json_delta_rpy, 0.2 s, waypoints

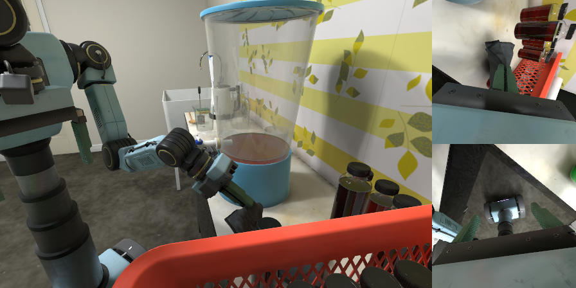R 411 -80 1060, 0 0 -100, 0 -100 0, 110. L 611 207 893, 73 28 -62, 65 -2 76, 4. Camera 792 -176 1224, -52 76 -40, 83 55 -3

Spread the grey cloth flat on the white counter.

{"right": {"position": {"x": 0.2, "y": 0.1, "z": 0.3}}, "left": {"position": {"x": -25.0, "y": 0.0, "z": -32.4}, "rotation": {"roll": -0.1, "pitch": 1.8, "yaw": 0.4}, "grip": 0.00}}
